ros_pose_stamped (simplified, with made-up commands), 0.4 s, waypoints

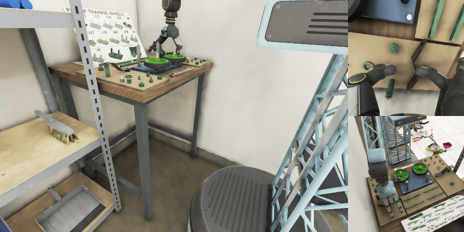R 721 -399 835, 5 0 -100, 100 4 5, 44, tips 0 -35 158, 30 125 156, 0 33 160, -30 125 157. Base. Camera 149 586 1012, 40 -78 -49, -88 -48 3
pose: {position: {x: 0.7206, y: -0.3993, z: 0.8347}, orientation: {x: 0.694, y: 0.719, z: 0.017, w: 0.020}}
gripper: {position: 0.0442}
thumb: {thumb_x: 0.0000, thumb_y: -0.0346, thumb_z: 0.1575}
index: {index_x: 0.0303, index_y: 0.1252, index_z: 0.1564}
middle: {middle_x: 0.0000, middle_y: 0.0329, middle_z: 0.1599}
ring: {ring_x: -0.0303, ring_y: 0.1246, ring_z: 0.1570}
base: {forward: 0.0000, left: 0.0000, turn_left: 0.000}

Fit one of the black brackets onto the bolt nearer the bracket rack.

pose: {position: {x: 0.7296, y: -0.3990, z: 0.8327}, orientation: {x: 0.659, y: 0.752, z: 0.018, w: 0.019}}
gripper: {position: 0.0378}
thumb: {thumb_x: 0.0000, thumb_y: -0.0306, thumb_z: 0.1575}
index: {index_x: 0.0303, index_y: 0.1232, index_z: 0.1574}
middle: {middle_x: 0.0000, middle_y: 0.0299, middle_z: 0.1599}
ring: {ring_x: -0.0303, ring_y: 0.1242, ring_z: 0.1576}
base: {forward: -0.0001, left: 0.0000, turn_left: -0.001}
